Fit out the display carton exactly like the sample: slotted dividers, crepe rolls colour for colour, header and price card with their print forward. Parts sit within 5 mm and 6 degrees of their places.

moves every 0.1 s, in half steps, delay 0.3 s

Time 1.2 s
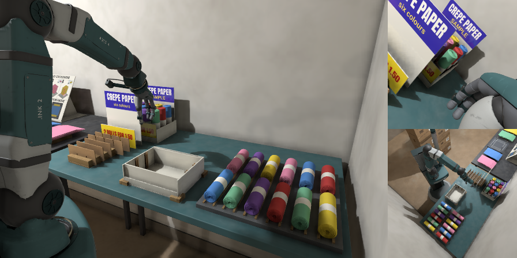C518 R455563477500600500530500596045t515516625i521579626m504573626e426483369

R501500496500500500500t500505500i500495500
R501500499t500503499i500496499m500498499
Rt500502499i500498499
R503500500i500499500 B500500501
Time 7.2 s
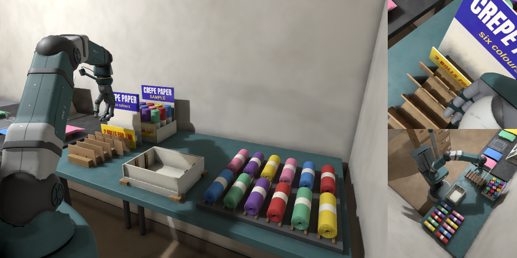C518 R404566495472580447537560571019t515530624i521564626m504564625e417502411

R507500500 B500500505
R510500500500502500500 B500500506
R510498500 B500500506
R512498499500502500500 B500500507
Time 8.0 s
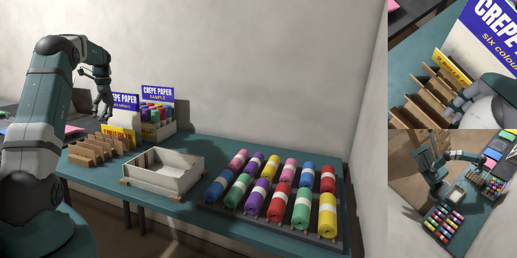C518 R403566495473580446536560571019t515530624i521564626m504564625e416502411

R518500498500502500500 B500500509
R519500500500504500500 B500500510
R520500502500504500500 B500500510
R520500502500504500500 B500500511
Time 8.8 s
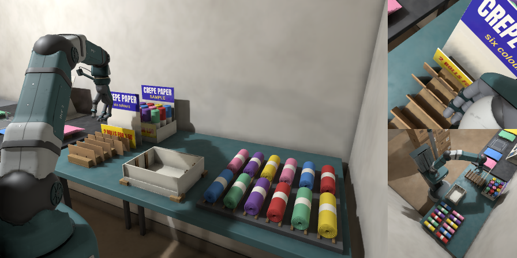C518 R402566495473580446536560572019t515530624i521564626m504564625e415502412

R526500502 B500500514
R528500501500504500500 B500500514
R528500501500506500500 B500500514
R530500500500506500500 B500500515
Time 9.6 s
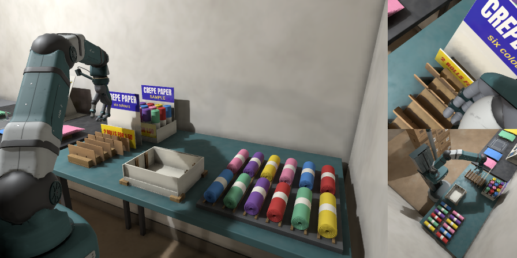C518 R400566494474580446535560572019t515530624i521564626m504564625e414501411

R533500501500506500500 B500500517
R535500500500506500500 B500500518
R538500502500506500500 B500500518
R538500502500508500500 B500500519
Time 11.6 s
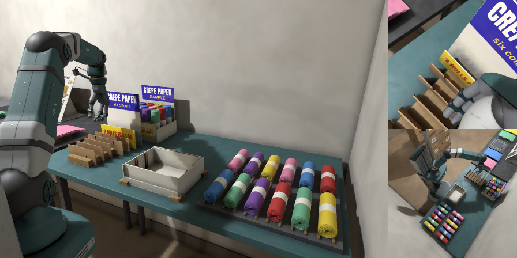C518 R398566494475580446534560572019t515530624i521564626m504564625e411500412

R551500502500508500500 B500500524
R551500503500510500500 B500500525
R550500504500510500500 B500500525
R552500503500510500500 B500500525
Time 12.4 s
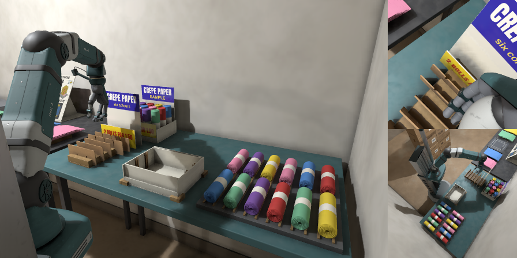C518 R397566494475580445534560572019t515530624i521564626m504564625e409500411

R554500504500510500500 B500500526
R552500502500510500500 B500500526
R554500504500510500500 B500500526
R556500503500510500500 B500500526
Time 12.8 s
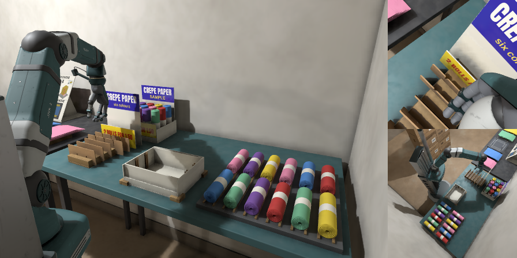C518 R397566494475580446534560572019t515530624i521564626m504564625e408499411

R554500504500510500500 B500500526
R554500503500510500500 B500500526
R554500502500510500500 B500500527
R554500503500510500500 B500500527
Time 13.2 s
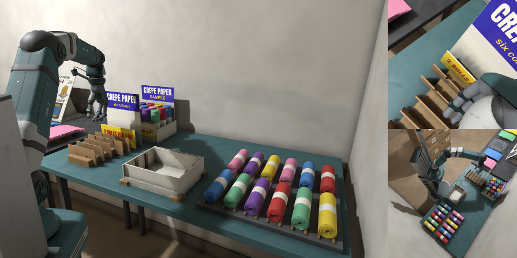C518 R397566494475580446534560572019t515530624i521564626m504564625e408499411

R554500504500510500500 B500500527
R556500503500510500500 B500500526
R557498503500510500500 B500500526
R557498504500510500500 B500500527
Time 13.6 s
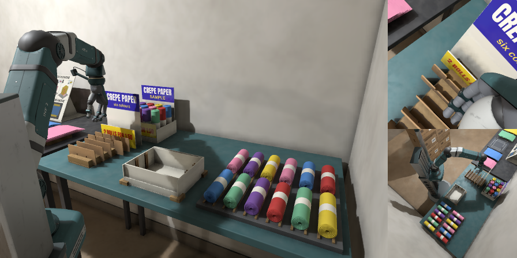C518 R397566494475580445533560573019t515530624i521564626m504564625e407499411

R555500504500510500500 B500500527
R555502503500510500500 B500500527
R556500503500510500500 B500500526
R556500502500510500500 B500500527
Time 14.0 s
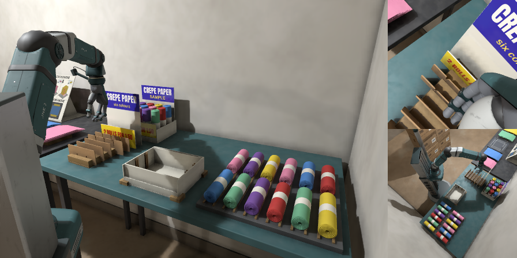C518 R397566494475580445533560573019t515530624i521564626m504564625e406500411

R556500503500510500500 B500500527
R554500503500510500500 B500500527
R556500505500512500500 B500500526
R557500504500512500500 B500500526
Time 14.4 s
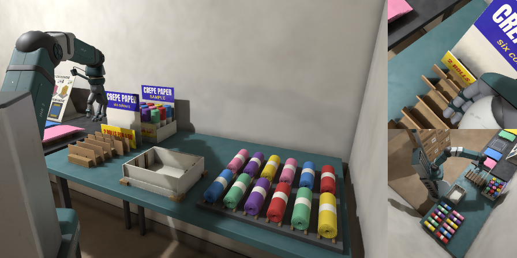C518 R397566494475580445533560573019t515530624i521564626m504564625e405500411

R556500503500510500500 B500500526
R555500501500510500500 B500500526
R555500502500510500500 B500500526
R555500503500510500500 B500500526
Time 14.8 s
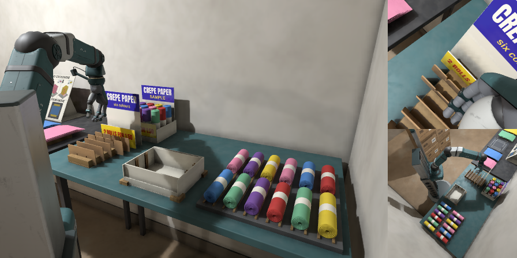C518 R397566494475580445534560572019t515530624i521564626m504564625e404500411

R554500504500510500500 B500500526
R554500503500510500500 B500500526
R554500504500510500500 B500500525
R555498503500510500500 B500500525
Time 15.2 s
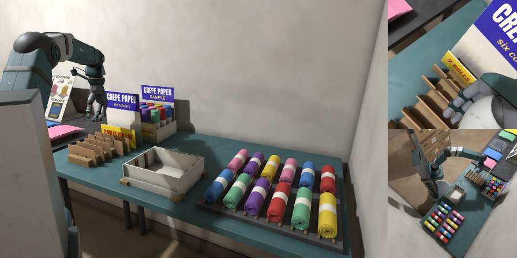C518 R397566494475580445533560573019t515530624i521564626m504564625e404500411

R554500504500510500500 B500500525
R553500504500510500500 B500500525
R551500504500510500500 B500500525
R552500503500510500500 B500500524
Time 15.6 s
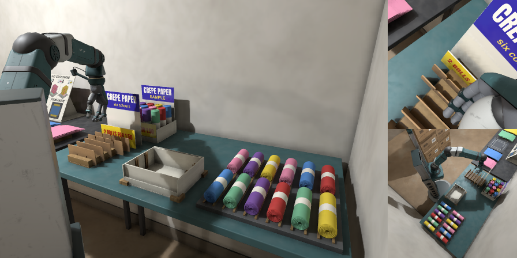C518 R397566494475580445533560572019t515530624i521564626m504564625e403501411

R550500503500508500500 B500500524
R552500502500508500500 B500500524
R552500503500510500500 B500500524
R550500503500510500500 B500500523
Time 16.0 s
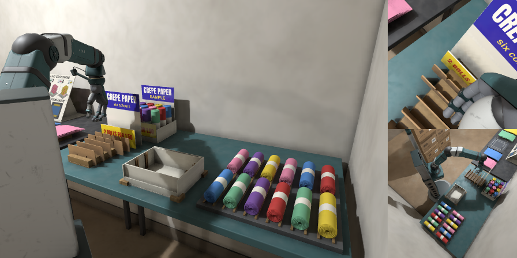C518 R397566494475580445534560572019t515530624i521564626m504564625e403501411

R550500503500510500500 B500500523
R548500503500508500500 B500500523
R548500504500508500500 B500500523
R547500503500508500500 B500500522
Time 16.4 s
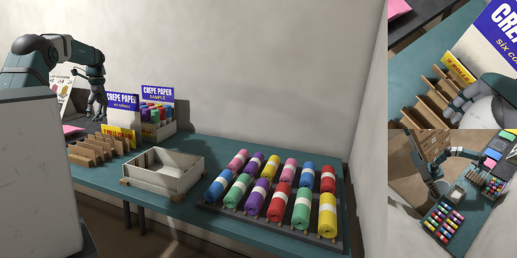C518 R397566494475580445534560572019t515530624i521564626m504564625e402502411

R548500503500510500500 B500500522
R547500502500510500500 B500500522
R545500501500508500500 B500500521
R545500502500508500500 B500500520
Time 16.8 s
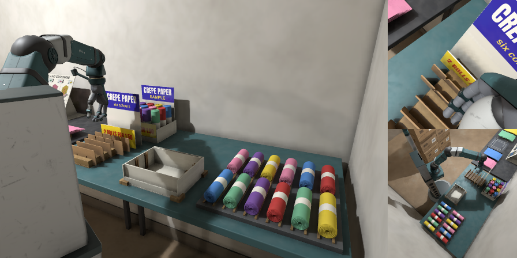C518 R397566494475580445533560573019t515530624i521564626m504564625e402502411

R545500503500508500500 B500500520
R545500503500508500500 B500500521
R541500502500508500500 B500500520
R541500503500508500500 B500500519
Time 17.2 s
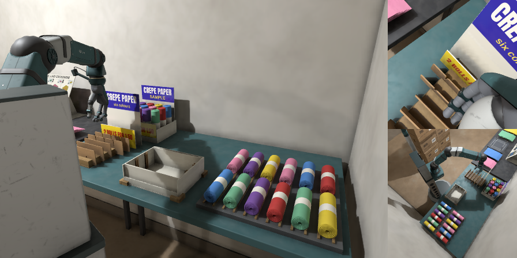C518 R397566494475580445534560572019t515530624i521564626m504564625e401503411

R541500503500508500500 B500500519
R542500503500508500500 B500500519
R540500503500508500500 B500500518
R538498502500508500500 B500500517
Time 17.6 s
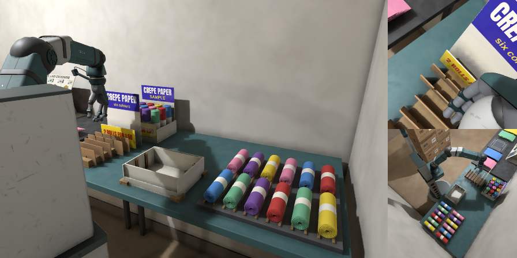C518 R398566494475580445534560572019t515530624i521564626m504564625e401503411

R538500502500506500500 B500500517
R537500501500506500500 B500500517
R536500503500506500500 B500500516
R534498502500506500500 B500500516
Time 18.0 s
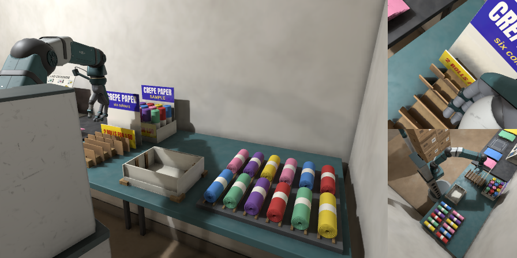C518 R398566494474580445534560572019t515530624i521564626m504564625e401504411

R534500502500506500500 B500500515
R532500502500506500500 B500500515
R533500501500506500500 B500500514
R531500501500506500500 B500500514
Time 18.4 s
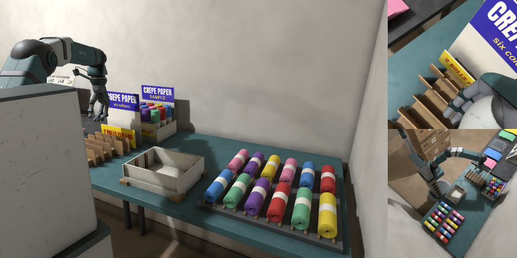C518 R398566494474580445534560572019t515530624i521564626m504564625e401505411

R531500501500506500500 B500500514
R529500502500506500500 B500500513
R529500503500506500500 B500500512
R528500501500506500500 B500500512
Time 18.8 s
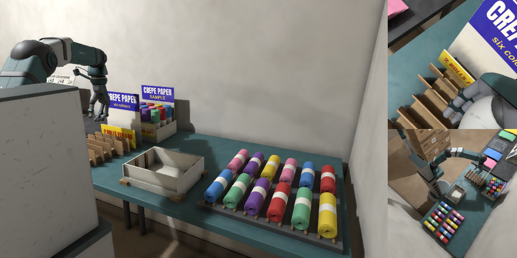C518 R399566494474580445534560572019t515530624i521564626m504564625e401505411

R526500502500504500500 B500500512
R523500502500504500500 B500500511
R525500501500504500500 B500500510
R524500499500504500500 B500500509
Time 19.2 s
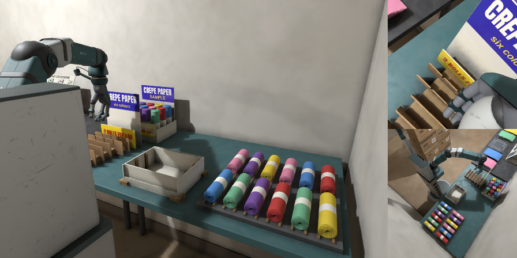C518 R399566494474580446535560572019t515530624i521564626m504564625e401506411

R522500500500504500500 B500500509
R521500501500504500500 B500500509
R519500502500504500500 B500500508
R516498501500504500500 B500500507
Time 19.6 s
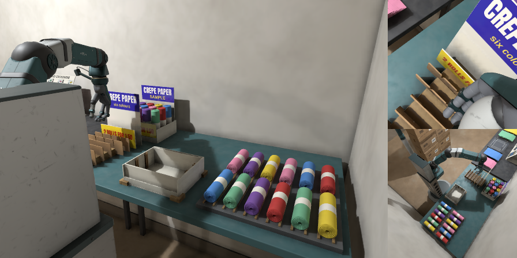C518 R400566494474580446535560572019t515530624i521564626m504564625e401506411

R516500502 B500500507
R518500501500502500500 B500500507
R515500500500502500500 B500500506
R513500501500504500500 B500500505
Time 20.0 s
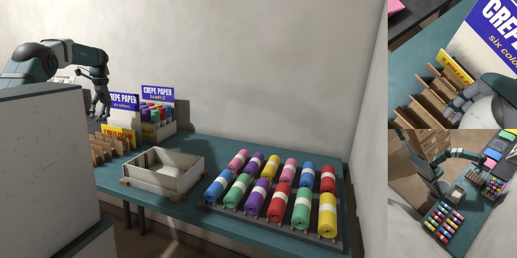C518 R400566494474580446535560571019t515530624i521564626m504564625e401506412

R511500500 B500500505
R511500500500502500500 B500500504
R511500500 B500500504
R509500501500502500500
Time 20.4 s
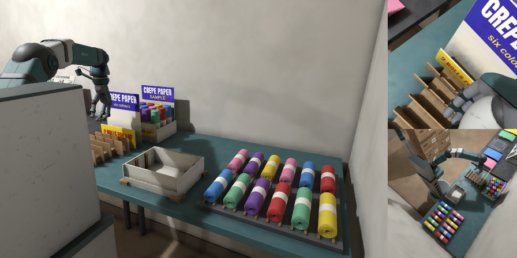C518 R401566494473580446535560571019t515530624i521564626m504564625e401507412

R507500501 B500500502
R506500500 B500500502
R506500500
R506500500500502500500
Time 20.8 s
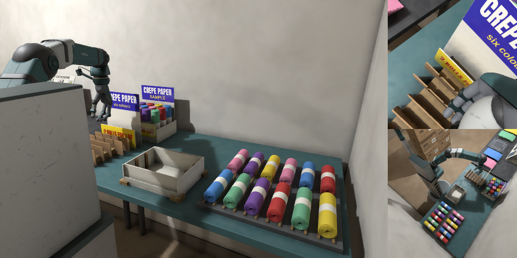C518 R401566494473580446535560571019t515530624i521564626m504564625e401507412

R515500500500504500500
R519500499 B501500500
R514500498 B502500500
R507500497 B504500500
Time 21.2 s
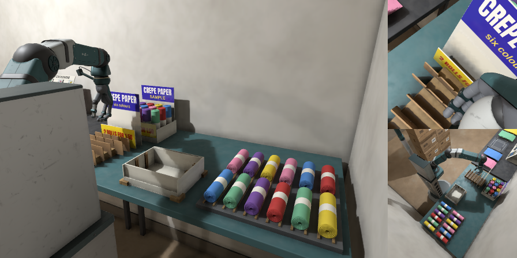C518 R402566494473580446536560571019t515530624i521564626m504564625e402507412

R507500497 B505500500
R511500495 B506500500
R512500493 B506500500
R514498492 B508500500
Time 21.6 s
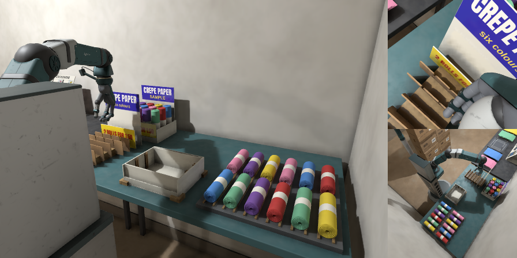C518 R404566494472580446537560571019t515530624i521564626m504564625e402507412

R516498491 B509500500
R516500491 B510500500
R520500490 B511500500
R521500489 B512500500
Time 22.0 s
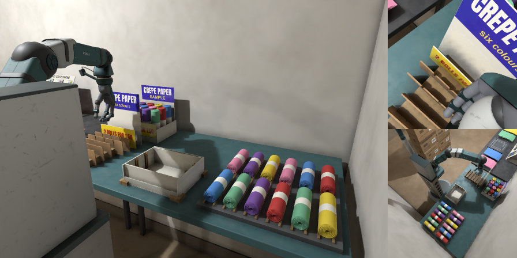C518 R404566494472580446537560571019t515530624i521564626m504564625e401506412

R521500489 B512500500
R525500488 B513500500
R527498487 B514500500
R525500488 B515500500
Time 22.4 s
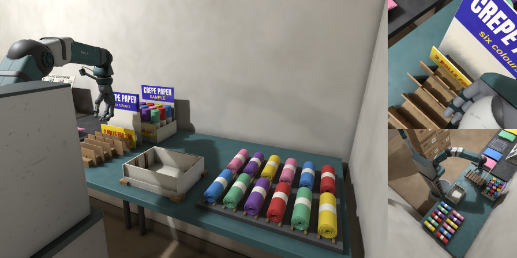C518 R404566494472580446537560571019t515530624i521564626m504564625e398505412

R527500487 B516500500
R529500486 B516500500
R530500483 B517500500
R532500483 B517500500
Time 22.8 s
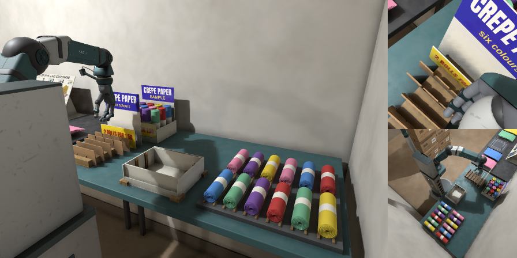C518 R404566494472580446537560571019t515530624i521564626m504564625e395503413

R530498483 B517500500
R531500485 B517500500
R533500485 B518500500
R531500485 B518500500
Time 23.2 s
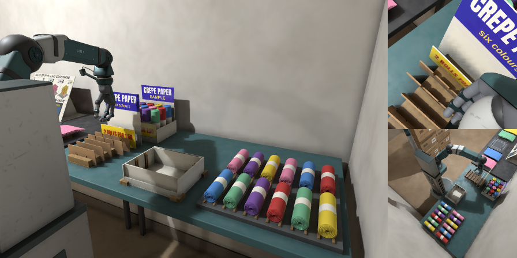C518 R404566494472580446537560571019t515530624i521564626m504564625e391502414

R532500483 B518500500
R532500483 B518500500
R532500483 B518500500
R529500486 B517500500
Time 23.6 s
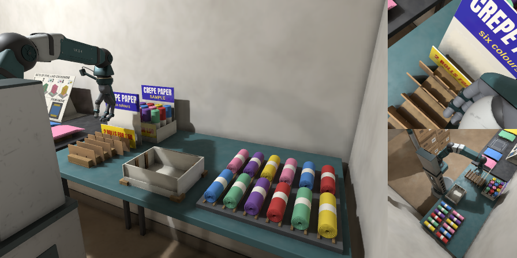C518 R404566494472580446537560571019t515530624i521564626m504564625e387501415

R531500485 B517500500
R531500485 B516500500
R528500484 B516500500
R528498484 B516500500
